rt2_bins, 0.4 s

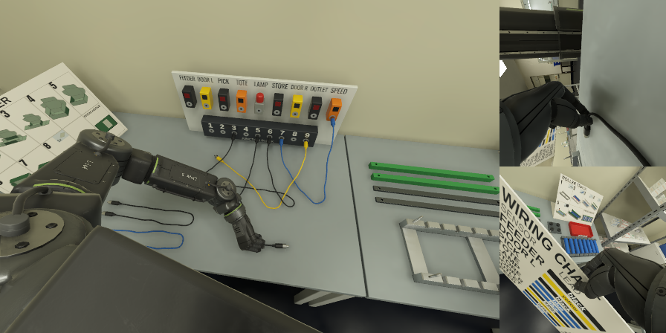R 288 -727 1273, -16 11 -98, 83 -52 -19, 0, tips 12 34 104, 17 44 105, 3 43 104, -11 40 102, -23 41 92. L 310 70 864, 23 -71 -67, 94 34 -3, 0, tips 13 -31 106, 14 -45 106, 5 -37 57, -9 -34 51, -18 -34 46. Base. Head 23 54. Camera 119 26 1533, 53 23 -81, 39 -92 0

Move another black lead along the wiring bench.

0 128 128 128 128 128 128 255 128 128 128 128 128 128 128 128 128 128 128 128 128 128 128 128 128 128 128 128 128 207 129 135 127 128 121 127 128 128 130 128 128 130 128 128 129 128 128 128 128 128
